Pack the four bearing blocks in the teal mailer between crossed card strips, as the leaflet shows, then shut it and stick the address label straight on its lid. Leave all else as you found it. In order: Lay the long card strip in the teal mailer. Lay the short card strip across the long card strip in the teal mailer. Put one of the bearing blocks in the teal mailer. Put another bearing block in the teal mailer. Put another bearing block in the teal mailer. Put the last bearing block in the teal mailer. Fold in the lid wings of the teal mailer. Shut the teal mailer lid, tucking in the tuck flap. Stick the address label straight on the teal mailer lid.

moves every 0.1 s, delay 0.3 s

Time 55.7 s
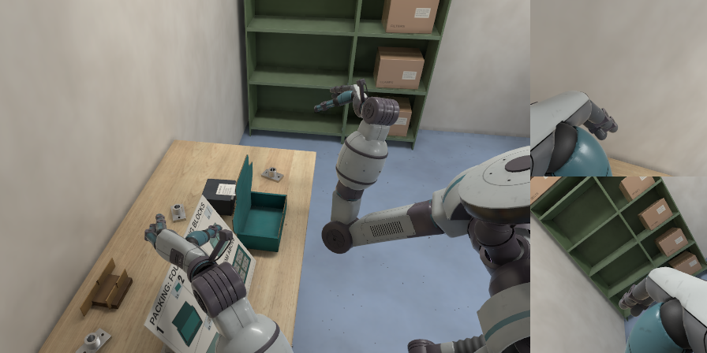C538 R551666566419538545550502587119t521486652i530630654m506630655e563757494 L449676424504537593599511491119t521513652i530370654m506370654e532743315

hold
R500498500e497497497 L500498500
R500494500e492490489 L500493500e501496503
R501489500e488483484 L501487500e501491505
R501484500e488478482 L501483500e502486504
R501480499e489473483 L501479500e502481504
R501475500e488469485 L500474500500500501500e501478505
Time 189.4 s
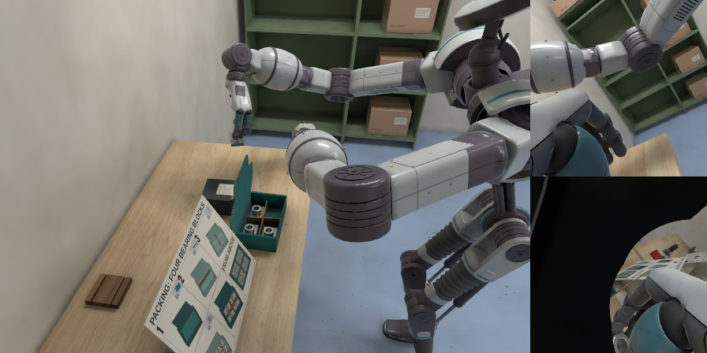C538 R476689554481598497519500402024t522535653i531578654m506580655e573678618 L528697535501590543509543410029t522467653i530417654m506417654e541626379

R522502489499504500500 L464498464508485496500e527519469
R522504489499504499500 L465502460504486497500
R521505488499503499500 L467505457502487498500
R520506487500503500500 L471507455500488499500
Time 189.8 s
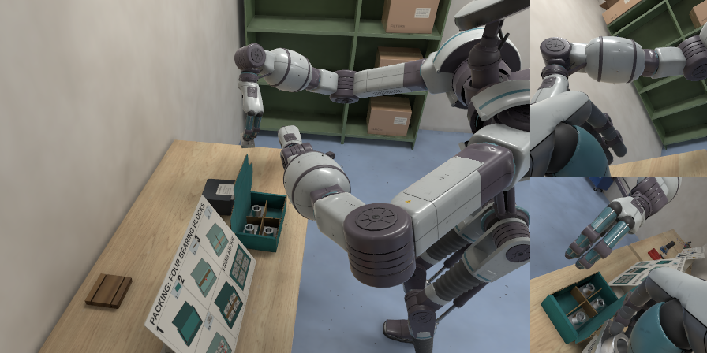C538 R486689550481598498513501401024t522535653i531578654m506580655e579682622 L513693524498582557531555422029t522467653i530417654m506417654e553638365

R517508485500504500500 L475508454499489499500
R514511484500504499500 L478509454498490499500
R512511485499503499500 L483506463498494500500e518493484
R510510486499503500500 L488505472498498500500e512494490
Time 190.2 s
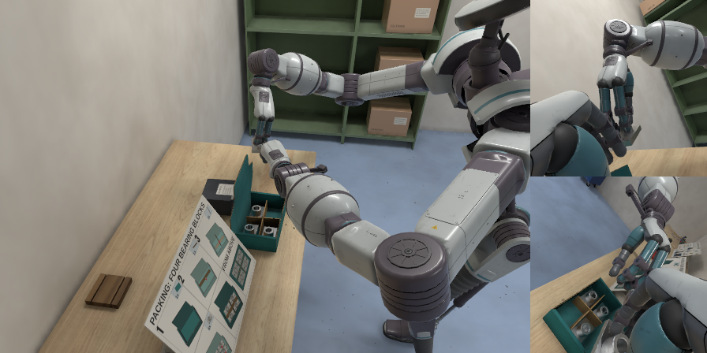C538 R495692545481598499507500400024t522535653i531578654m506580655e584686624 L500695506490581558547555431029t522467653i530417654m506417654e565643354

R509511487500503500500 L491502473497499500500e516502488
R507513485500503500500 L495501465495499500500
R507514481499503500500 L499497457494499500500
R507514480500504500500 L505493455494499500500
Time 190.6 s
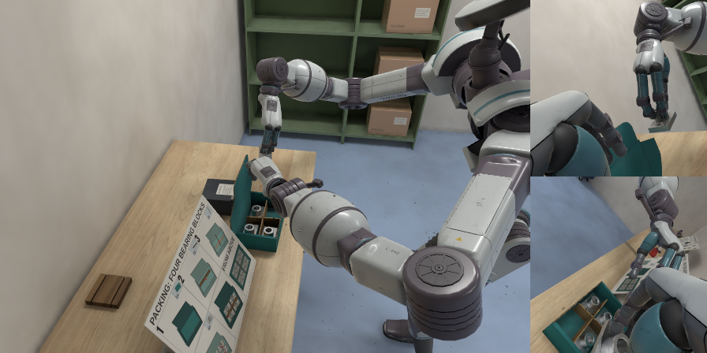C538 R500696539481598500502500400024t522535653i531578654m506580655e586689624 L494697491486582555552554433029t522467653i530417654m506417654e571642349

R507515481500504500500 L509492455493499499500
R505515482500504500500 L509493456493499499500
R504516482500503500500t501517495i499492498m500492497 L505496456493500499500
R503516481500503500500 L501502456493500499500
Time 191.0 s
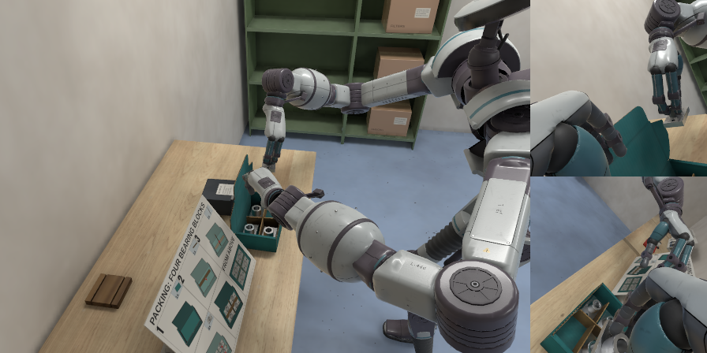C538 R503702531482598501497500400024t522535653i531578654m506580655e588694622 L494696474485586548553548430029t522467653i530417654m506417654e583641341

R502516481499504501500 L499507460495499499500
R501517483500504501500 L500512468497499500500
R501518484500504500500 L501513479498500500500
R500516484500504500500 L500507491
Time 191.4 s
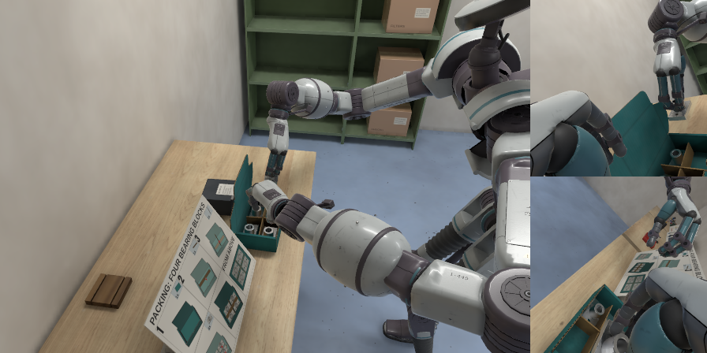C538 R505709523482598502491500400023t522535653i530578654m505580655e588699618 L497695454486591539554540426029t522467653i530417654m506417654e596637334

R499517486500503500500
R498517491500502500500
R497516494499502501500
R496514495500502501500
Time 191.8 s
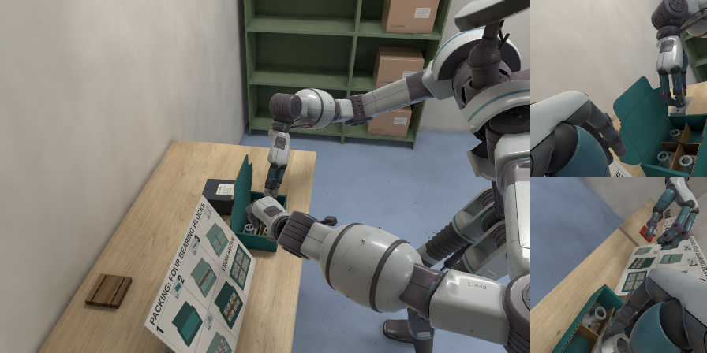C538 R505718515482598503485500401023t522535653i530578654m505580655e589704613 L497700444485592536555538425029t522467653i530417654m506417654e601637332

R497512496
hold
hold
hold
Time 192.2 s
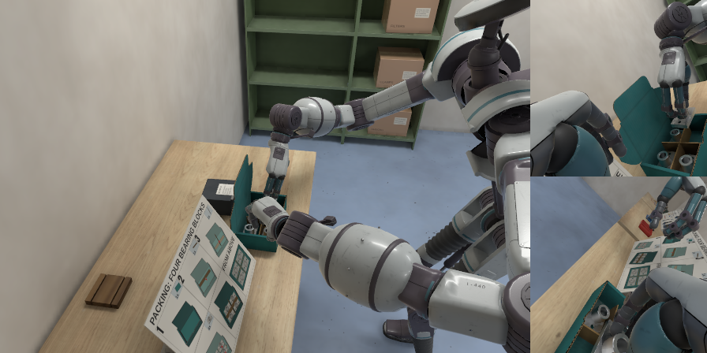C538 R504725512482598504482500402023t522535653i530578654m505580655e590707610 L497699444486592536555538425029t522467653i530417654m506417654e601637332

hold
hold
R504502502500499499500
R508504505500498497500
R508508505500498497500t500516496i499491497m501492497
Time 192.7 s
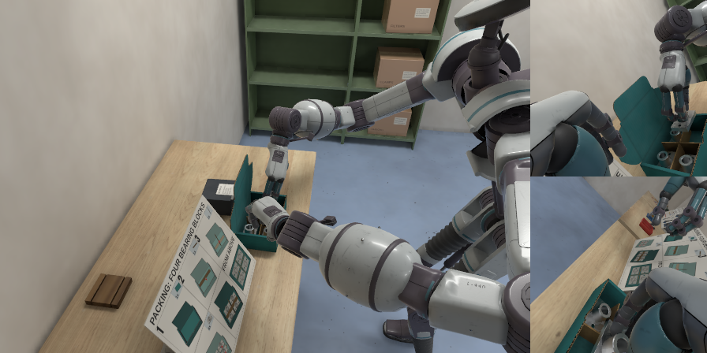C538 R504726512482598504482500402023t522535653i530578654m505580655e590707610 L497700444486592536555538425029t522467653i530417654m506417654e601637332

R506511503500498498500
R503517501
R501521501
R500523500
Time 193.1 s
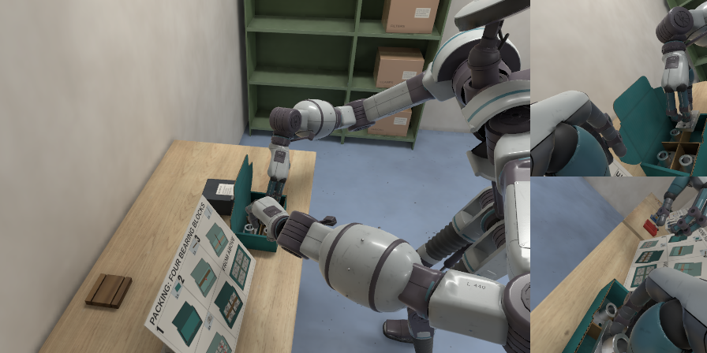C538 R507729514485599503484501401023t522535653i530578654m505580655e592708612 L497700444486592536555538425029t522467653i530417654m506417654e601637332

R499522499
R499519498
R499517498
R500514498
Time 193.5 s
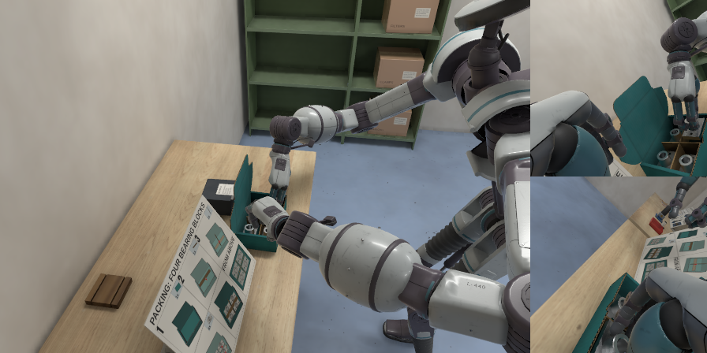C538 R507738514486599503485501401024t522535653i530578654m505580655e595711611 L497700444486592536555538425029t522467653i530417654m506417654e601637332

R500510499
R500505500
hold
hold
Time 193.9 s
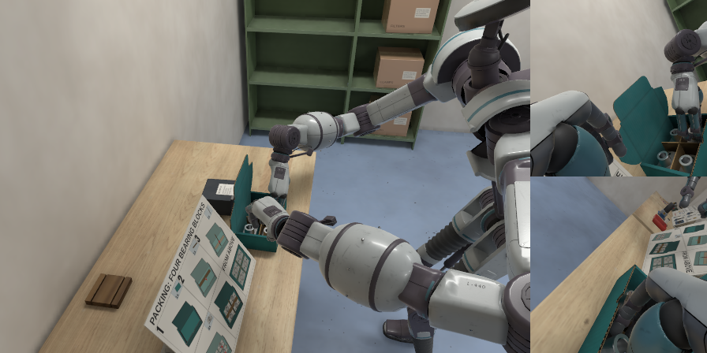C538 R507745513486599503485501401024t522535653i530578654m505580655e597712610 L497700444486592536555538425029t522467653i530417654m506417654e601637332

Rt499512497i500494498m501494498
R500500500t500504499i500498499m500498499
R500499500t500499500i500501500m500501500
R500495500
R500490500t500499500i500501500m500501500
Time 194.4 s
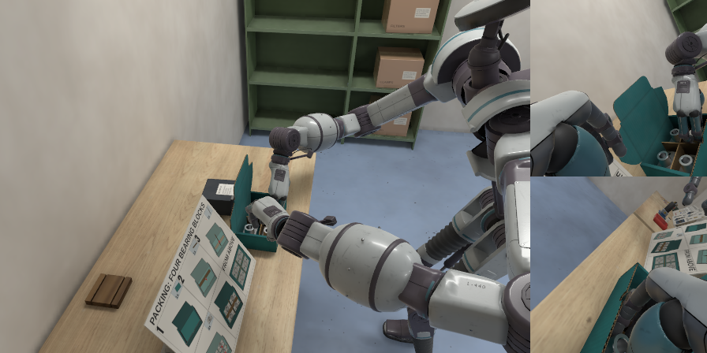C538 R507746513485599503485501401024t522535653i530578654m505580655e597713610 L497700444486592536555538425029t522467653i530417654m506417654e601637332

R500480501
R500475501
R500483501t500501500i500501500
R501495500i500502500
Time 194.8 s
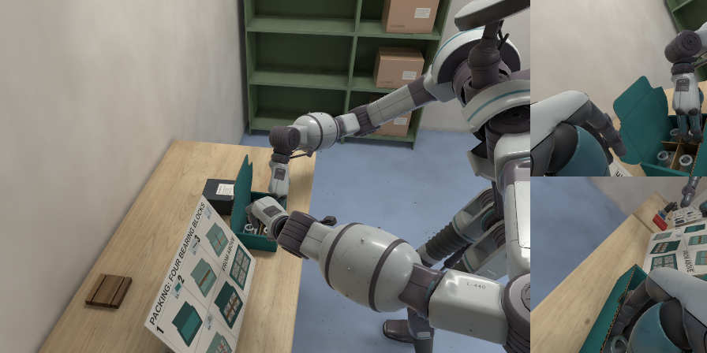C538 R507743513485599503485501401027t522533653i530580654m505582655e596711610 L497700444486592536555538425029t522467653i530417654m506417654e601637332

L500500500
hold
R500497500t499498500i500502500m501502499
R504486500t499495500i500505500m501505499
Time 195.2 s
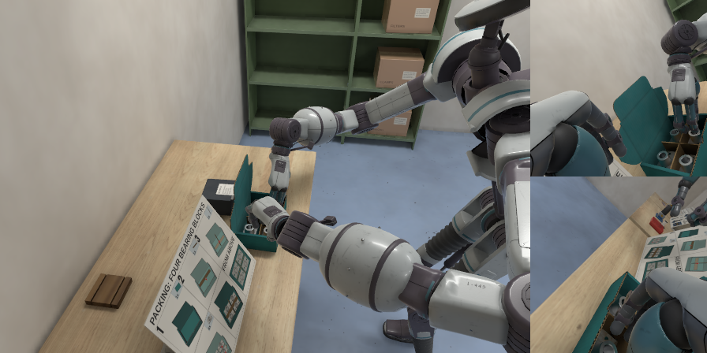C538 R507737513485599503485501401027t522534653i530581654m505582655e595710611 L497700444486592536555538425029t522467653i530417654m506417654e601637332

R508472501500501502500t500491500i500509500m500508500
R509462508500502504500t500490500i500510500m500510500
R507461517500503505500t500493500
R499470529500503505500
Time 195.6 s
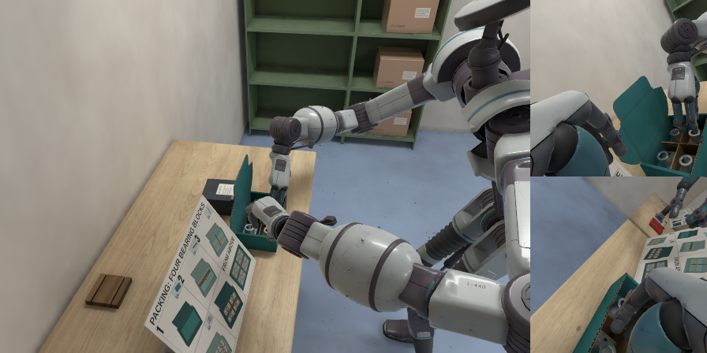C538 R507735513485599503485501401031t521532653i530583654m506584654e594709612 L497700444486592536555538425029t522467653i530417654m506417654e601637332

R491483535501503505500
R488505525
R489521511500500501500
R493519503
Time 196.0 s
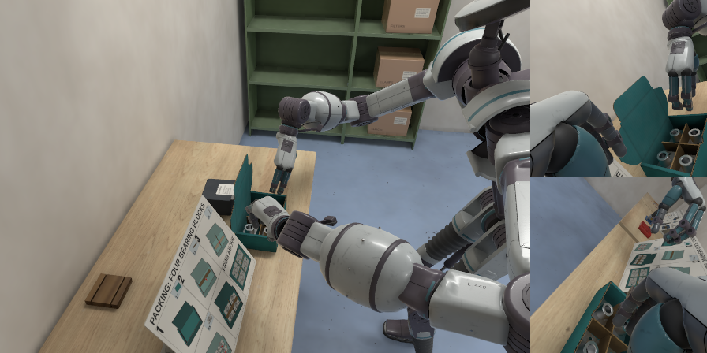C538 R508718523477597504480500402050t521523653i530593654m506594654e597703621 L497699444485592536555538425029t522467653i530417654m506417654e601637332

hold
hold
hold
hold
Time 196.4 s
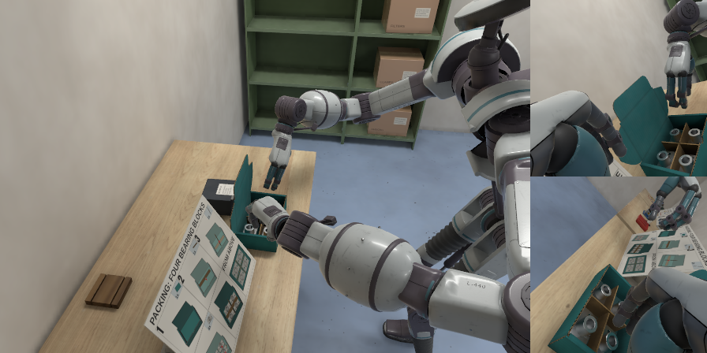C538 R505724528476597504480499402050t521523653i530593654m506594654e599705622 L497700444486592536555538425029t522467653i530417654m506417654e601637332

hold
R498513501
R496525502
R495531503
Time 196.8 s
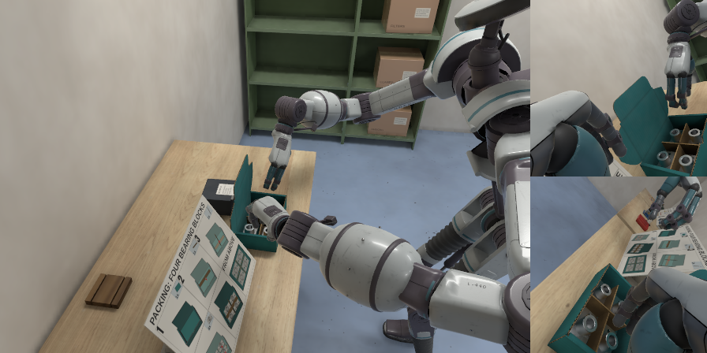C538 R505724528475597505480500402050t521523653i530593654m506594654e599705622 L497699444486592536555538425029t522467653i530417654m506417654e601637332

R494528504501500501500
R496525505
R498519506
R500512508
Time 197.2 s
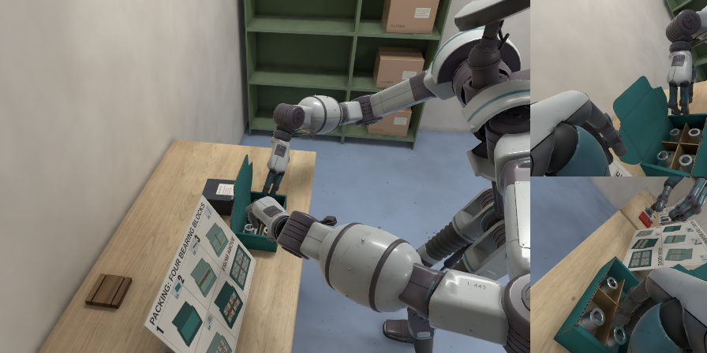C538 R503734529476597505480500402050t521523653i530593654m506594654e602708620 L497699444486592536555538425029t522467653i530417654m506417654e601637332

R502505511
R503501515
R504500518
R505500524m500499500
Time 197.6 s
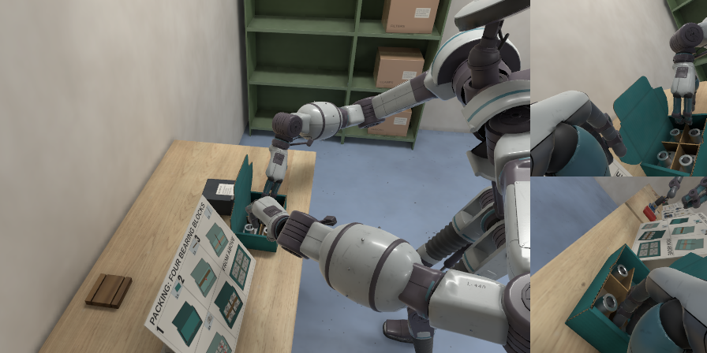C538 R502741532475597505480500402050t521523653i530593654m506594654e605709622 L497699444486592536555538425029t522467653i530417654m506417654e601637332

R506500529m500498500
R507500532i499498500
R508500533m500497500
R507500533i499497500
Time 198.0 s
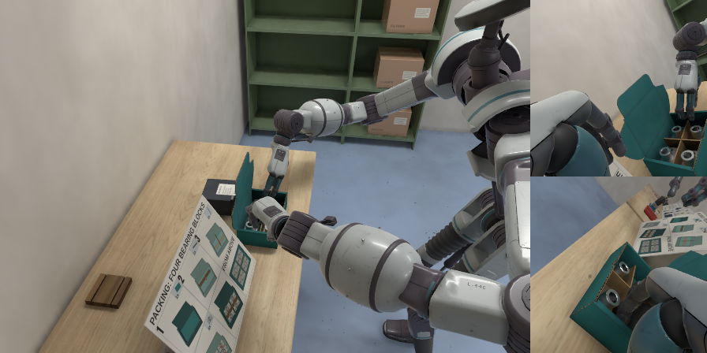C538 R504741539475597505480500402052t521523653i530595654m506595654e608707626 L497700444486592536555538425029t522467653i530417654m506417654e601637332

R507500532
R507500532
R506500532500501500500m500498500
R506500532i500498501
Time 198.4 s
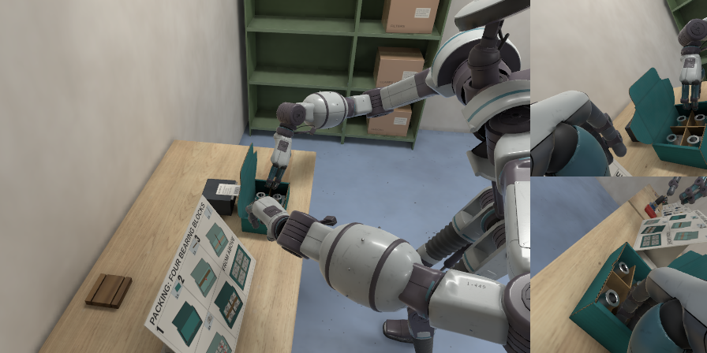C538 R507741553475597505480500402051t521522653i529594654m506594655e616703634 L497699444486592536555538425029t522467653i530417654m506417654e601637332

R507500532
R508500532i501499500
R507500532
R507501532m500498499
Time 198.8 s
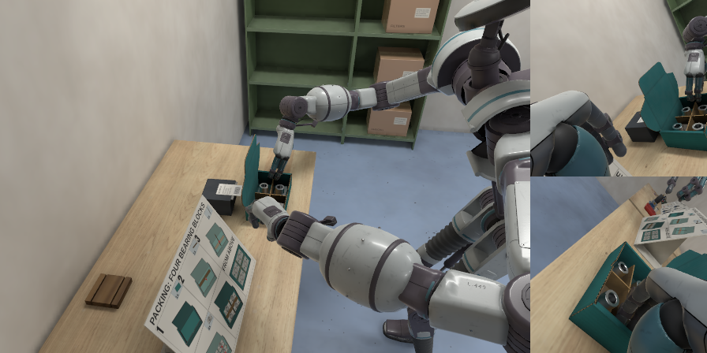C538 R510741568475597505479500402050t521522653i529593655m506594655e625698642 L497699444486592536555538425029t522467653i530417654m506417654e601637332

R507501532
R506500531
R506500528
R505500523
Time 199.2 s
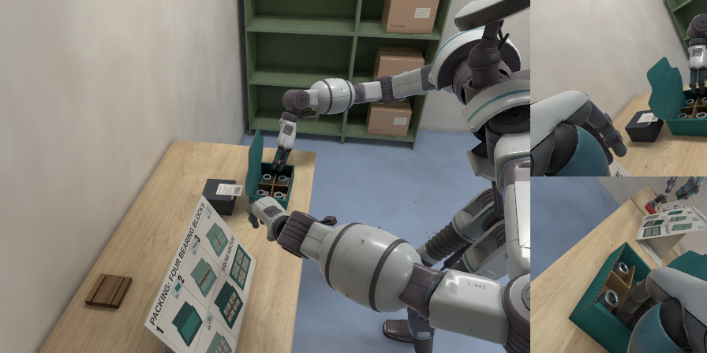C538 R513741582475597505480500402050t521522653i530593655m506593655e632693647 L497699444486592536555538425029t522467653i530417654m506417654e601637332

R503500517e506490507
R502500509e503493504
hold
hold
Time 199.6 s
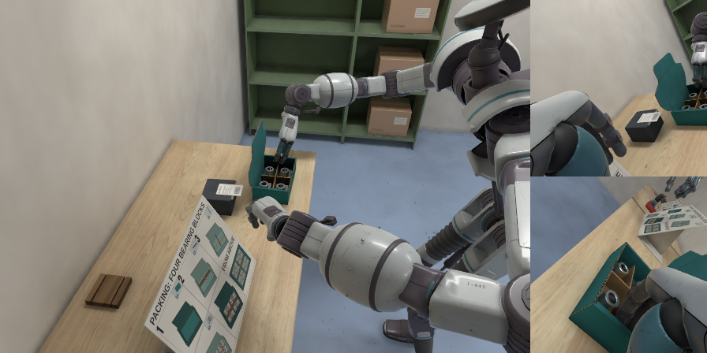C538 R515741592475597505480500402050t521522653i530593655m506593654e636690650 L497699444486592536555538425029t522467653i530417654m506417654e601637332

hold
R500494497t500502500m500499500 L500495512t499502500i500498500m500499500
R501488494t500505500m501500500 L500491524
R503481495500503498500t500509500m500501500 L500490531e481499508
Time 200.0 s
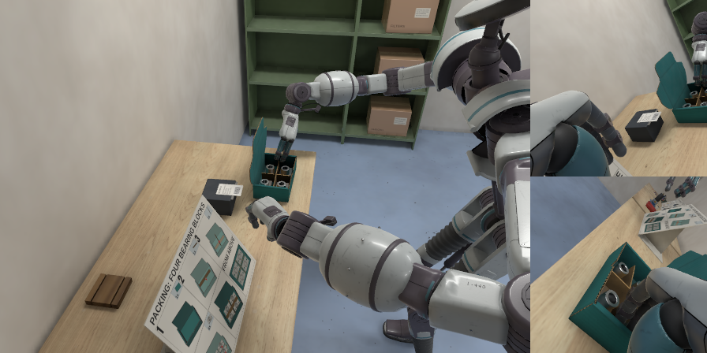C538 R515741594475597505480500402050t521522653i530593655m506593654e636689651 L497700444486592536555538425029t522467653i530417654m506417654e601637332

R505478498499506496500t500502500i500499500m500500501 L500491534e479499509
R505478500498510494500t500503499i500495499m500497500 L499489537500499500500e476500511
R505482502497514492500t501500500i500498500m500499500 L500491539500498500500e475501512
R504484504496516492500t500504500i500496500m500496500 L500491539501497501500e475503514
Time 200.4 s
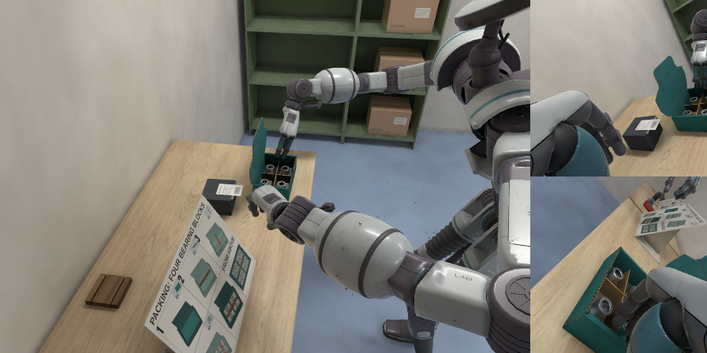C538 R516733593478597506475500403043t521529653i530592655m506593654e636686653 L496695456486592536555538425032t521468653i530416654m506416654e593637335

R502483507495516492500t500503500i500496500m500495500 L500491539502495501500
R502485509495515492500t500503500i500495500 L501492540502492501500e477514515
R502485510495515492500t500503500i500495500m500494500 L501491540503490501500e478521516
R501486511494515492500t500501500i500499500m500499500 L501491539503489501500e477525519
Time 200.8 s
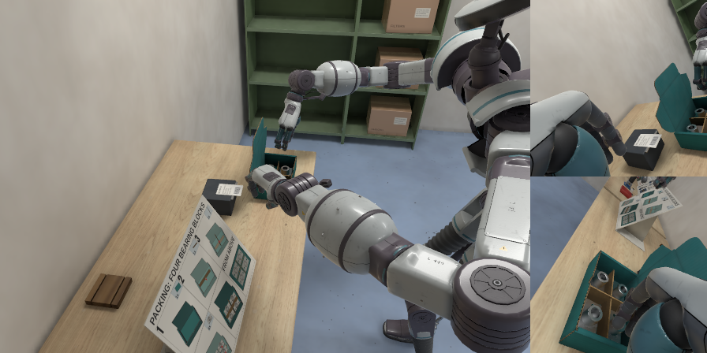C538 R519727594489599506456500410038t522530653i530588655m506590655e637683654 L496692471484592536557538428032t521468653i530416654m506416654e585637339

R500486512494516493500t501508498i500495499m500497499 L500491539503489502500
R500487513494516494500t500501500i500499500m500498500 L500492540503489502500
R499488514493515494500t500503499i500497499m500498499 L501492540504489502500
R499489515492515494500t499496501i500501500m500500501 L501493540503489502500
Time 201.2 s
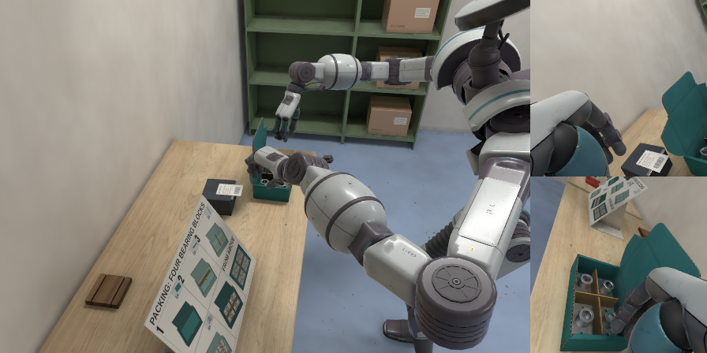C538 R520720598502600499437500423031t522533653i530584654m506585655e638679656 L496688489478591537567541438032t521468653i530416654m506416654e574645347

R498489515492515495500t500501500i500499500m500499500 L502494540503489502500e471526537
R496490516492515495500t500506499i500496500m500498500 L503494540503489503500e471524541
R495491517492516495500t500499501i500501501m500499500 L503495540502489503500
R494492517492516496500 L503497541502489502500
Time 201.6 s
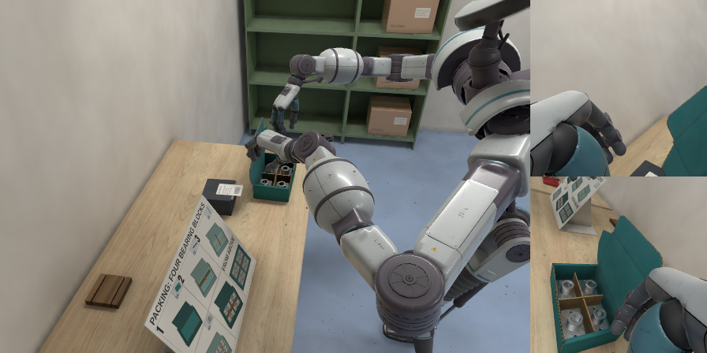C538 R519714604511598485418500442027t522535653i530581654m506583655e641675659 L495684508469588537576546454032t521468653i530416654m506416654e559660363

R493494516492515497500 L503498541502489502500e473524554
R491496515491515498500 L503498541502489503500e475521556
R489496514491516498500t500499500 L502498541501489503500e478519558
R487497512491516498500 L502499541501490502500e481516559
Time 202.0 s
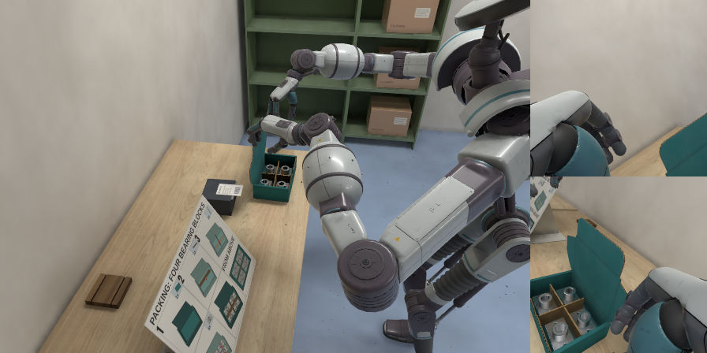C538 R517711611512595470407500463027t522534653i530582655m506582655e643674660 L496682526461585535581550469032t521468653i530416654m506416654e547670384

R486499510491516499500 L502500541500492502500e484512556
R486502508491516499500 L502501541500495501500e487509552
R485502507491515500500 L501500541500497501500e490506547
R485504503491515501500 L499503537e493504541
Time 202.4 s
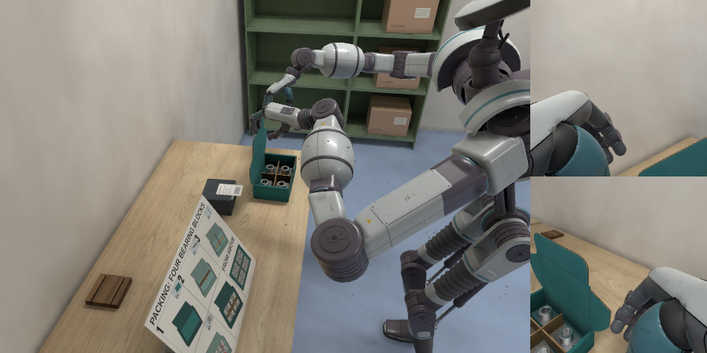C538 R511709615508590457401500484028t521534653i530582655m506582655e644674660 L496680542454583532582553481032t521468653i530416654m506416654e540676403

R486506498491516502500 L497506533e495503534
R488510492493514502500 L495510528
R490511489495510501500 L494512521
R495508491497505501500 L496508511
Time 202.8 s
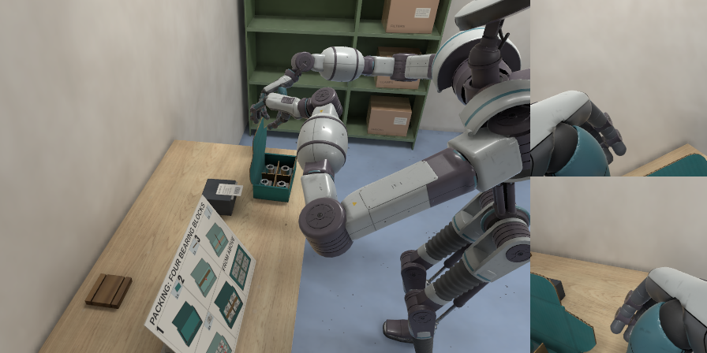C538 R504711616495582443401500510028t521534653i530582655m506582655e646677658 L495681560452582530583554484032t521468653i530416654m506416654e534679427

R499503496499502501500 L498503503
L500500500
hold
hold
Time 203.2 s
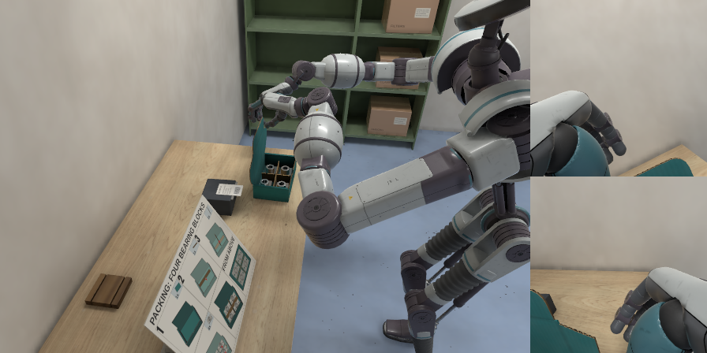C538 R501714613488579440402500520028t521534653i530582655m506582655e646680657 L493685566452582530583554484032t521468653i530416654m506416654e534681432

hold
L495509500500501501500t500496500i500502500m500503500
L491517500500502502500t500494500i500503500m500505500e503505493
L492520500m500505500e503506493
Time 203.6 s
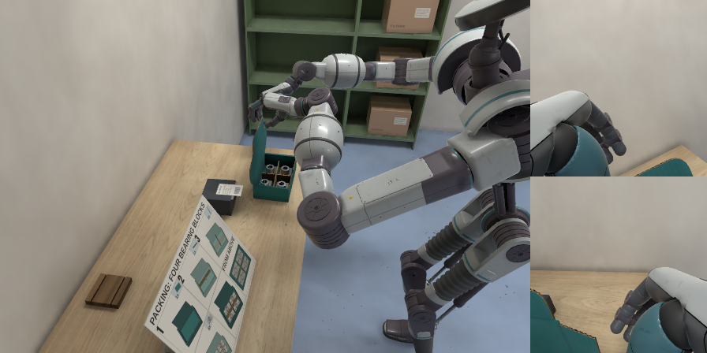C538 R501714613488579440402500520028t521534653i530582655m506582655e647680657 L494685566452582530582554484032t521468653i530416654m506416654e534681432

R499500500 L495518500t500495500i500503500m500505500e504507496
L498514500t500496500i500503500m500505500e504506497
L500508500t500496500i500503500m500505500e502504498
L501503499t500496500i500503500m500505500e501502499
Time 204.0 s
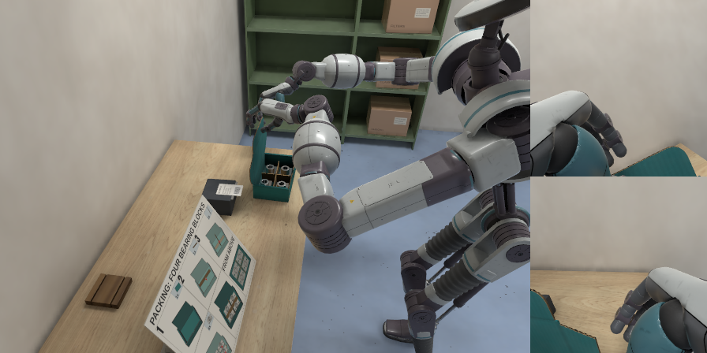C538 R501714613488579440402500520028t521534653i530582655m506582655e647680657 L491691566451581531581556483023t521463653i530418654m506421654e535683430

L501502499t500496500i500503500m500505500e501502499
R500499500 L501501500501500504500t500496500i500503500m500505500e502503498
L502502500502500508500t500496500i500504500m500505500e504506497
L506503498503500512500t500496500m500505500
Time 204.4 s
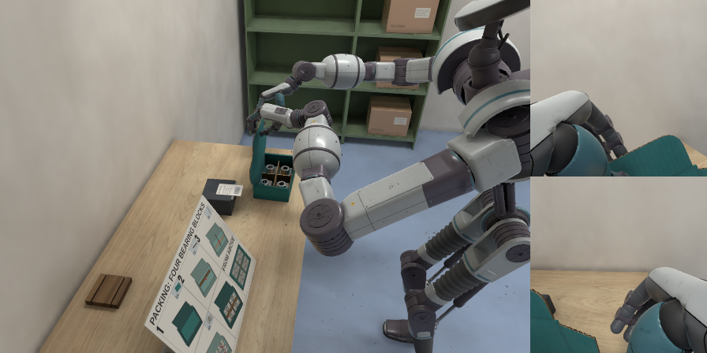C538 R501714613488579440402500520028t521534653i530582655m506582655e646680657 L491695566451581531581556482012t521458653i530422654m506428655e537685430

L510503498504500515500t500495500i500504500m500505500
L514506497504500517500t500500499i500501500m500500499e509515494
L515508497504500518500t500492497i499505498m500504497e509514495
L514510497504500519500t501484494i499510496m501507496e511516495
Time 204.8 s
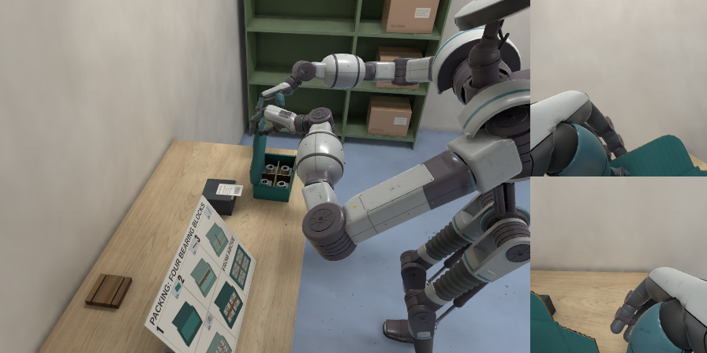C538 R501714613488579440402500520028t521534653i530582655m506582655e646680657 L492695566440573533573567484005t522454654i530425654m506432655e538687428

L513511497504500519500t502477492i499515495m501510496e512517497
L512512497505500519500t502479492e511516498
L511512497505500519500i500514495e509514500
L511514498504500518500m500510495e509512501
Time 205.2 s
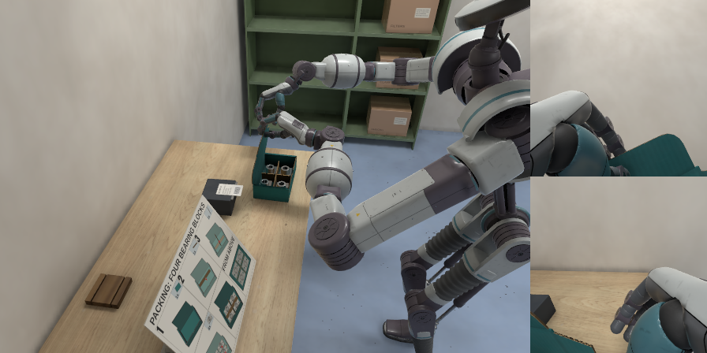C538 R501714613488579440402500520028t521534653i530582655m506582655e646680657 L498697565423552537552585489003t522452652i530426654m506432655e542693426

L509516498503500516500t501482493e508511503
L508518498502500509500e507510502
L507520498501500503500e506509501
L503518499t501486494m502512494
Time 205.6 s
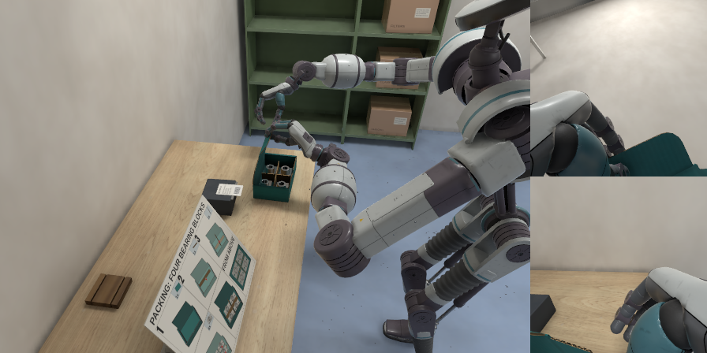C538 R501714613488579440402500520028t521534653i530582655m506582655e646680657 L503700564412528540527596494000t522449652i530427654m505432655e547699425

L500516500
L499512500
Li499508497
hold
